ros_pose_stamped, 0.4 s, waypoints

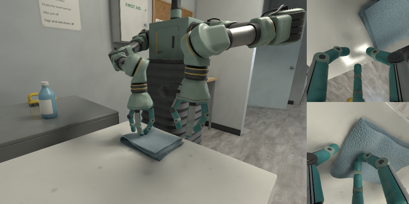R 475 204 32, 0 10 -99, 0 99 10, 30, tips 0 -52 147, 7 4 147, -8 4 147. L 466 390 99, 0 -8 -100, 6 -100 8, 40, tips 0 28 147, 24 -14 146, -24 -14 147. Camera 868 627 302, -70 -66 -26, -69 73 1
right_pose: {position: {x: 0.4752, y: 0.2035, z: 0.0320}, orientation: {x: 0.001, y: 0.999, z: 0.050, w: 0.001}}
right_gripper: {position: 0.0302}
right_thumb: {thumb_x: 0.0000, thumb_y: -0.0523, thumb_z: 0.1469}
right_index: {index_x: 0.0073, index_y: 0.0041, index_z: 0.1465}
right_middle: {middle_x: -0.0076, middle_y: 0.0041, middle_z: 0.1466}
left_pose: {position: {x: 0.4656, y: 0.3895, z: 0.0991}, orientation: {x: 0.999, y: 0.030, z: -0.001, w: 0.038}}
left_gripper: {position: 0.0400}
left_thumb: {thumb_x: 0.0000, thumb_y: 0.0281, thumb_z: 0.1467}
left_index: {index_x: 0.0242, index_y: -0.0139, index_z: 0.1465}
left_middle: {middle_x: -0.0241, middle_y: -0.0142, middle_z: 0.1469}

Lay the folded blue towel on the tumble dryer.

right_pose: {position: {x: 0.4750, y: 0.2057, z: 0.0258}, orientation: {x: 0.001, y: 0.999, z: 0.050, w: 0.002}}
right_gripper: {position: 0.0300}
right_thumb: {thumb_x: 0.0000, thumb_y: -0.0525, thumb_z: 0.1469}
right_index: {index_x: 0.0069, index_y: 0.0042, index_z: 0.1464}
right_middle: {middle_x: -0.0071, middle_y: 0.0044, middle_z: 0.1466}
left_pose: {position: {x: 0.4657, y: 0.3894, z: 0.0991}, orientation: {x: 0.999, y: 0.030, z: -0.001, w: 0.038}}
left_gripper: {position: 0.0397}
left_thumb: {thumb_x: 0.0000, thumb_y: 0.0285, thumb_z: 0.1468}
left_index: {index_x: 0.0240, index_y: -0.0138, index_z: 0.1465}
left_middle: {middle_x: -0.0244, middle_y: -0.0142, middle_z: 0.1469}
